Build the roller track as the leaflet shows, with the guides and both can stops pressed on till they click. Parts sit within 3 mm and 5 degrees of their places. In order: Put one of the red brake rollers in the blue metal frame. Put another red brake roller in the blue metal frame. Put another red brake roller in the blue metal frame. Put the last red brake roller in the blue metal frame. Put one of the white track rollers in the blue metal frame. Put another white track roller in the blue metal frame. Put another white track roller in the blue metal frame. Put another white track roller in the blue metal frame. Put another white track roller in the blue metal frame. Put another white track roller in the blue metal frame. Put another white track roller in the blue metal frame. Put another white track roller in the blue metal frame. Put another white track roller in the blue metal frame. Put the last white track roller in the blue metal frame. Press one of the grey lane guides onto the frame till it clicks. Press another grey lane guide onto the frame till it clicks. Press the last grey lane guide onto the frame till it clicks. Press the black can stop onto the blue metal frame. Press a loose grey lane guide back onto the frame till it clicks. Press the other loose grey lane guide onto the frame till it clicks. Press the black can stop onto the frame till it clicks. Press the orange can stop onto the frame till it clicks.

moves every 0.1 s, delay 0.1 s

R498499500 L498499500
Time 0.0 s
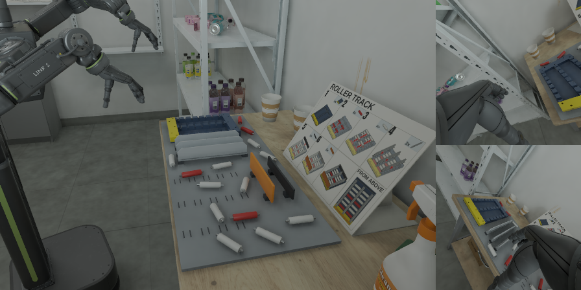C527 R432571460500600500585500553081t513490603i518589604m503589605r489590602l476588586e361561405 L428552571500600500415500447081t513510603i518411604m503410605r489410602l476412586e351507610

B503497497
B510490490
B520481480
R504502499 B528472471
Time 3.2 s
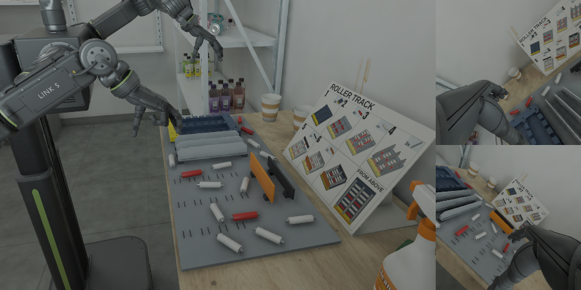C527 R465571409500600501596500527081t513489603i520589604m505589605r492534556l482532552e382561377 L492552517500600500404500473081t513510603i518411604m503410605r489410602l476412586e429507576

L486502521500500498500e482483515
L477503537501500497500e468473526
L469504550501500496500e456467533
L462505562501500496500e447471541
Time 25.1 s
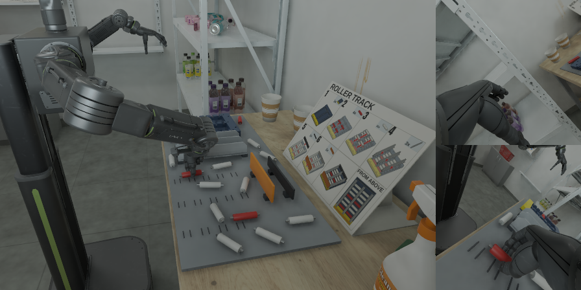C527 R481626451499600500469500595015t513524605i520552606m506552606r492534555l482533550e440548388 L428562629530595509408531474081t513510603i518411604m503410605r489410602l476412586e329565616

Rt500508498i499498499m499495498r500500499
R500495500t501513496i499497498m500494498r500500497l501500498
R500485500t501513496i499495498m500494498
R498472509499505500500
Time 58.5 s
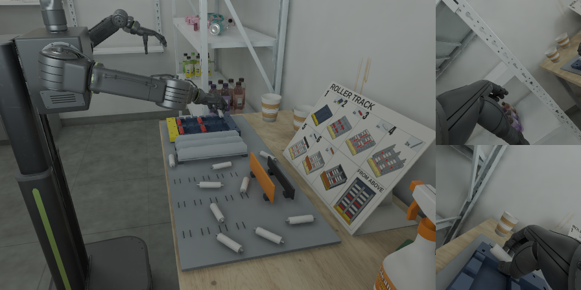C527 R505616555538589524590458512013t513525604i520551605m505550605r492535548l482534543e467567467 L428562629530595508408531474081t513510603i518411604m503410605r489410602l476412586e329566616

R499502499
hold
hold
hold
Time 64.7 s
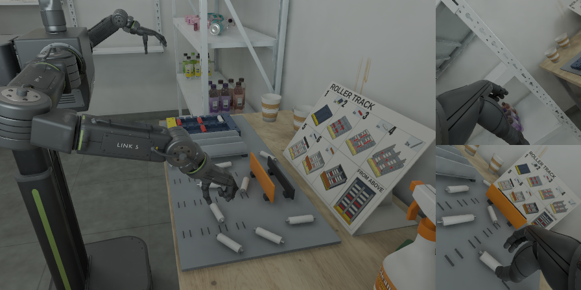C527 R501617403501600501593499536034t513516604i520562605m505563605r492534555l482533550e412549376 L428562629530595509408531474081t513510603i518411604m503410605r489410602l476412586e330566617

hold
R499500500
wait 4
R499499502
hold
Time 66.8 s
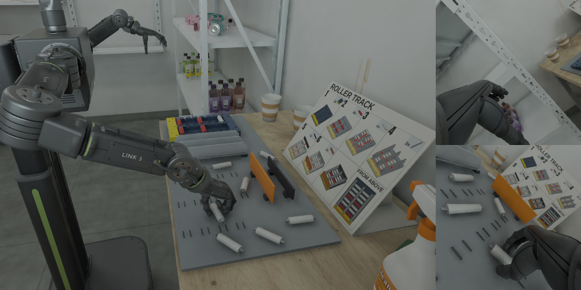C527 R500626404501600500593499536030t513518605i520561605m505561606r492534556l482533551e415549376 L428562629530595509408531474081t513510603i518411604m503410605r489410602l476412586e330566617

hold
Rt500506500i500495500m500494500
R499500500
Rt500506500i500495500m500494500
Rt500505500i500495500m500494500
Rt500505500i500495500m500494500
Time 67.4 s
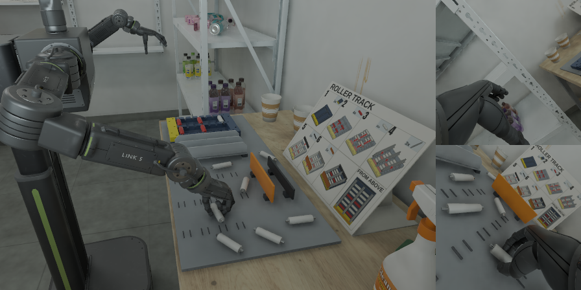C527 R500626404501600500593499536018t513524605i520555605m505554606r492534556l482533551e415549377 L428562629530595509408531474081t513510603i518411604m503410605r489410602l476412586e330566617

Rt500501500i500495500m500496500
Rt500502499i500499500m500498499
Rt500508498i500498499m500496498r500500499l500500499
Rt501513496i499496498m500494497r500500497l500500498
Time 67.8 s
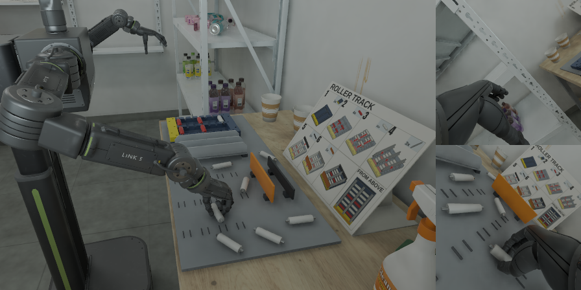C527 R500626404501600500593499536015t513524605i520552606m505552606r492534556l482533551e415549377 L428562629530595509408531474081t513510603i518411604m503410605r489410602l476412586e330566617

Rt501515496i499495498m500493497l501500498
R499495500r500500497l501500498
R499486501t501513496i499494498l501500498
R499474510500500501500r500500498l501500498
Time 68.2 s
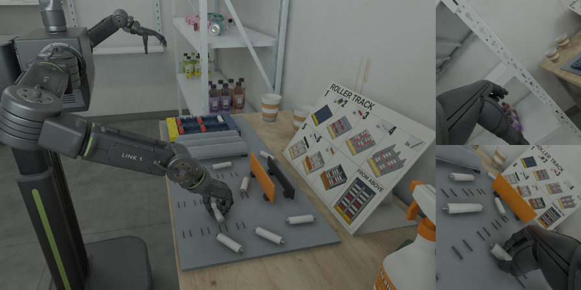C527 R500626404501600500593499536013t513526605i520552605m506552606r492534553l483533548e415549376 L428562629530595509408531474081t513510603i518411604m503410605r489410602l476412586e330566617

R498465525501501502500r500500498l500500498
R496462544501502503500
R495465563501502503500r500500498l500500498
R495470576501502504500
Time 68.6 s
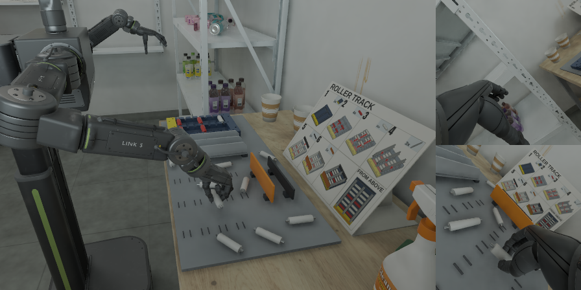C527 R499615413498600501594501535013t513526605i520552605m506552606r492534551l482533546e415548376 L428562629530595509408531474081t513510603i518411604m503410605r489410602l476412586e330566617

R494475583502503504500r500500498l500501498
R494479586502503505500e546495517
R493483588502503505500e553492524 Le497497499
R493487589502503504500e559490532
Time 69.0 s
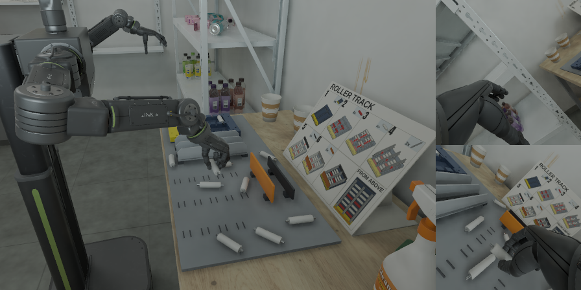C527 R498608440493600503594505532013t513526605i520552605m506552606r492534548l482534544e428547381 L428562629530595509408531474081t513510603i518411604m503410605r489410602l476412586e329565616

R492490589502503504500r500501499l500501499e562491539
R493492589502503504500e563492548
R493494589503502504500e561492556
R493496589503502504500
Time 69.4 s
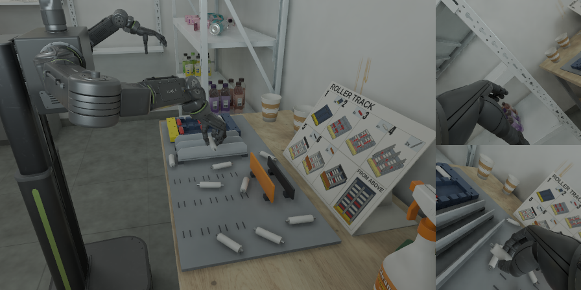C527 R496605465489599504595509530013t513526605i520552605m506552606r492534548l482534543e444545391 L428562629530595509408531474081t513510603i518411604m503410605r489410602l476412586e329565616

R493498589503502505500i500495499r499501500l500501500
R492500590503503505500
R492501590503503504500e540500578
R492503590503503504500
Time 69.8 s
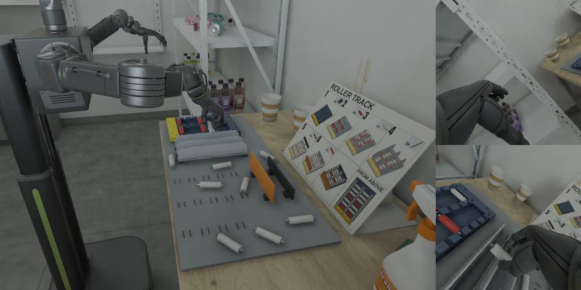C527 R495604494484598507595514528013t513526605i520552605m506552606r491535547l482535543e462543412 L428562629530595509408531474081t513510603i518411604m503410605r489410602l476412586e329565616

R492504590502502504500
R493507589503502503500
R493509588503502503500e509510587
R493515582503502503500
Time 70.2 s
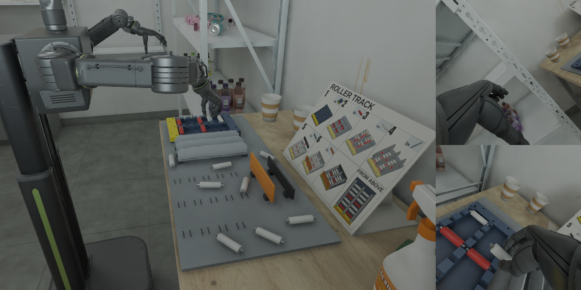C527 R493605524479597509595518525013t513526605i520552605m506552606r491535547l481535543e471545439 L428562629530595509408531474081t513510603i518411604m503410605r489410602l476412586e329565616

R493520572
R494524553502501501500
R497525531
R499521512
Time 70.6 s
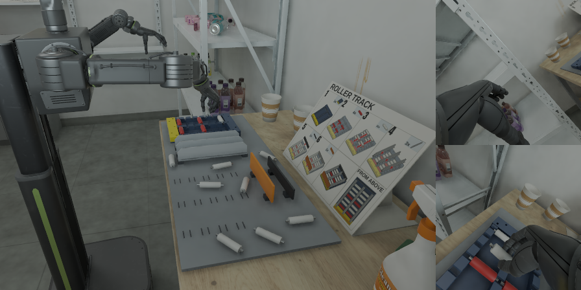C527 R491612550476596511595521524013t513526605i520552605m506552606r491535547l481535543e471551466 L428562630530595508408531474081t513510603i518411604m503410605r489410602l476412586e329565616

hold
hold
hold
hold
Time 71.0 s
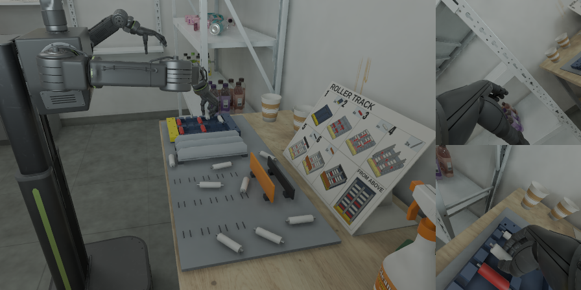C527 R491617552476596512595520524013t513526605i520552605m506552606r491535547l481535543e470554467 L428562629530595509408531474081t513510603i518411604m503410605r489410602l476412586e329565616

hold
hold
hold
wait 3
R500499498
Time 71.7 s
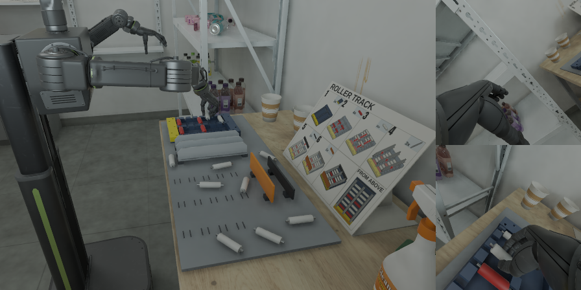C527 R491617552476596512595520524013t513526605i520552605m506552606r491535547l481535543e470554467 L428562629530595508408531474081t513510603i518411604m503410605r489410602l476412586e329565616

hold
hold
R499499498
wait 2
R499503498
R499507498499499499500
R499510498
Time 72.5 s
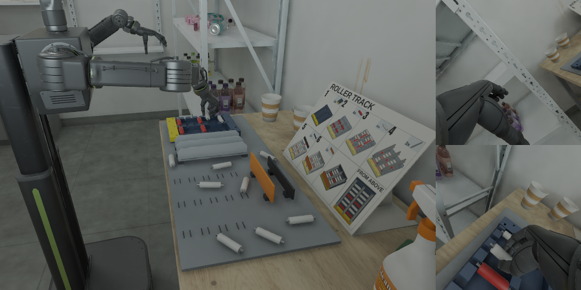C527 R491617552476596512595520524013t513526605i520552605m506552606r491535547l481535543e470554466 L428562629530595508408531474081t513510603i518411604m503410605r489410602l476412586e329565616

R499509499
R499507497498500500500
R500505496496500499500
R500504497492500498500
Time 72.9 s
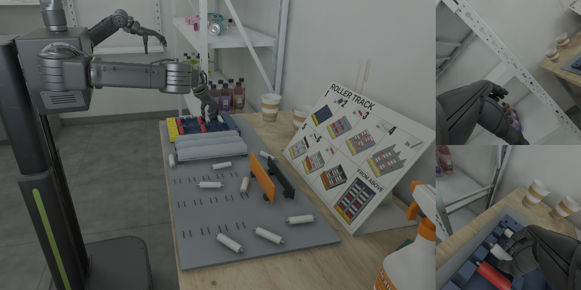C527 R491620551477597510595520524013t513526605i520552605m506552606r491535547l481535543e470555467 L428562629530595508408531474081t513510603i518411604m503410605r489410602l476412586e329565616

R499505499488500497500
R499506500488500497500e494494524
R498506501490500498500e494497523
R499503500494500498500t501512496i499494498m499493497r500501499
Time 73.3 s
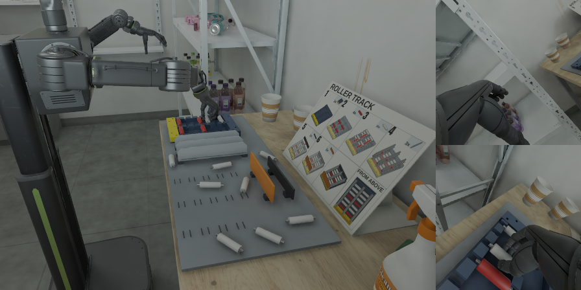C527 R491622551480598499595520522013t514526605i520552605m506552606r491535547l481535543e468554474 L428562629530595509408531474081t513510603i518411604m503410605r489410602l476412586e329565616

hold
hold
hold
hold
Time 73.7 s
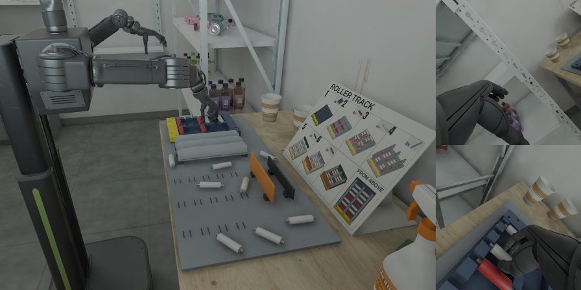C527 R491623551481598495596520521013t514526605i520552605m505552606r491536547l481535543e468554475 L428562629530595509408531474081t513510603i518411604m503410605r489410602l476412586e329565617

R499499499t500507498i499497499m500497499
Rt501500500i500500501m500499500
Rt500499500i500501500m500501500
Rt500499500i500501500m500502500
Rt500498500i500502500m500502500
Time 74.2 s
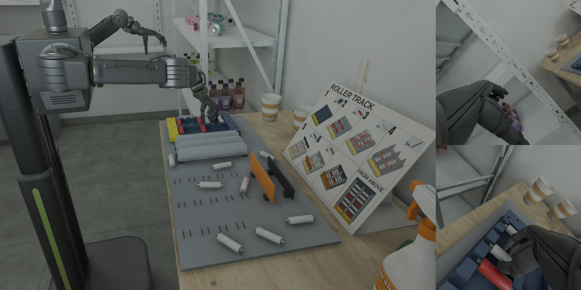C527 R491623551481598495596520521017t514524605i520553606m505553606r491536547l481535543e468554475 L428562629530595509408531474081t513510603i518411604m503410605r489410602l476412586e329565617

R499498499t500497500i500503500m500503500
R501490497
R504482492500499500500
R515477477500496498500m500502500r500499501l500500501
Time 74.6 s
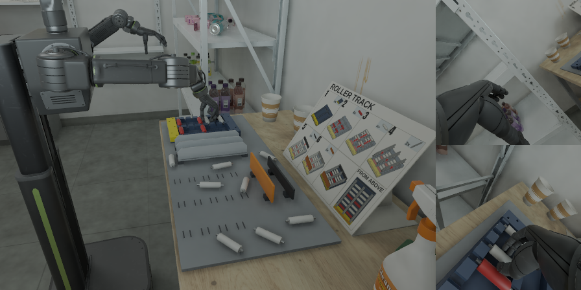C527 R491622551481598495596520521021t514522605i520556606m505556606r491536547l481535543e468554475 L428562629530595508408531474081t513510603i518411604m503410605r489410602l476412586e329566617

R527477460501492497500t499500500l501498504
R539479444502489496500r500498505l500499503e512485442
R546480433502487495500r500499504l501498504e509484433
R549481428502486495500m500499499l500500503e504487431 Le501500500
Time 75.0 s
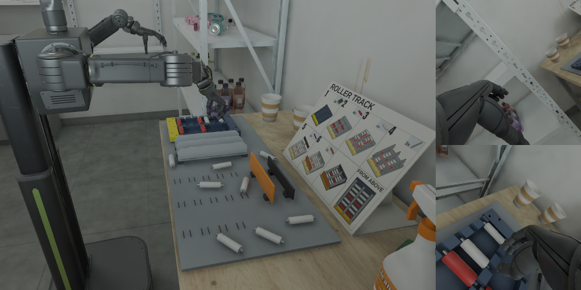C527 R500615539485599495594516530023t513521605i520556606m505558606r491534550l481534546e471549464 L428562629530595508408531474081t513510603i518411604m503410605r489410602l476412586e329565616

R550483427502486494500r500500502l500500501e500491433
R551485427503486494500l500500501e496496436
R552485426503487494500r500500502l500500501e492498441
R552487425503487495500e489499446
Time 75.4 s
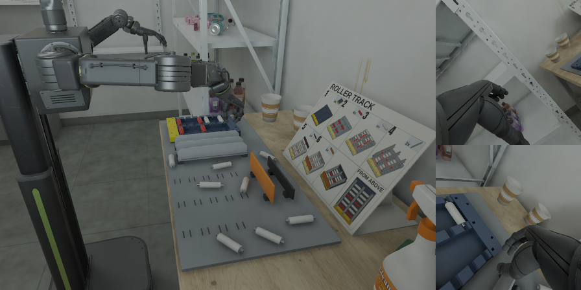C527 R517609515492600496589509545022t513522605i520556606m505556605r491534553l481533548e472546441 L428562629530595508408531474081t513510603i518411604m503410605r489410602l476412586e329565616

R553488424503487495500r500500502l501500501e489502456
R553491424504487495500e490506465
R552495427504488495500
R543510440503491496500r500500501l500499501
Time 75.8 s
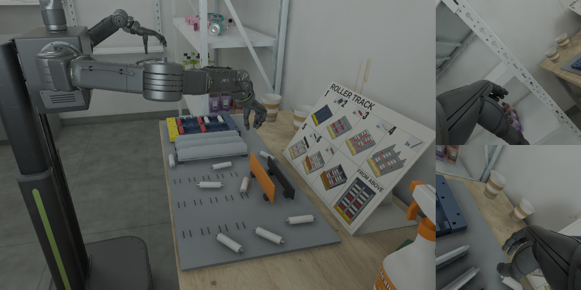C527 R534606492497600499582503557022t513522605i520556606m505556605r491534555l482533549e468546426 L428562629530595508408531474081t513510603i518411604m503410605r489410602l476412586e329565616

R530525457
R517533475500497498500
R508531488
R502521495
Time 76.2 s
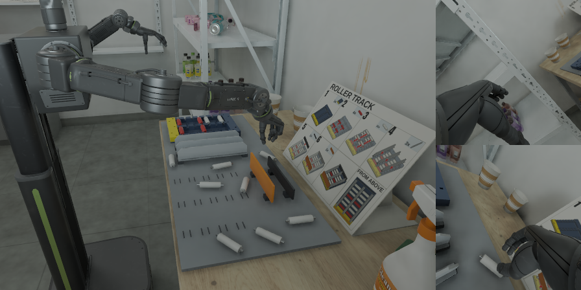C527 R544613478499600501578500563022t513522605i520556606m505556605r491534555l482532550e467552423 L428562629530595509408531474081t513510603i518411604m503410605r489410602l476412586e329565616

R499511498500500499500
hold
hold
hold
